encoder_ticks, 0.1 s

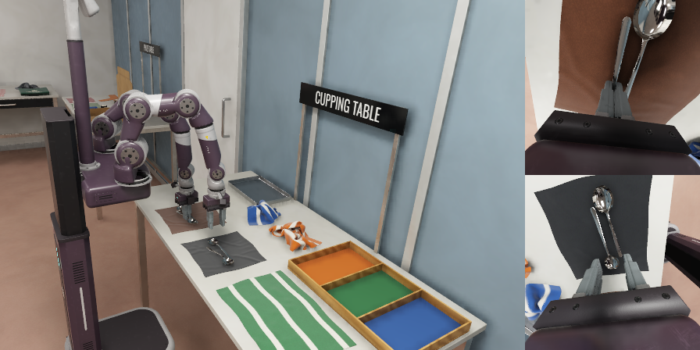R joints 22 12 60 93 1 15 -112, 342 -302 129, 1 0 -100, -100 1 -1, 40. L joints -34 47 40 87 0 6 -49, 341 -2 23, 0 0 -100, 99 11 0, 5. Torso joints 809. Base. Camera -288 -1559 885, 52 78 -36, 84 -53 6
2297,2182,2727,3106,2057,2219,775,40,1659,2585,2502,3041,2047,2111,1487,5,809,0,0,2048

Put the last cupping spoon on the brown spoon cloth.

2297,2182,2727,3106,2057,2219,774,40,1659,2590,2503,3038,2047,2107,1487,0,809,0,0,2048
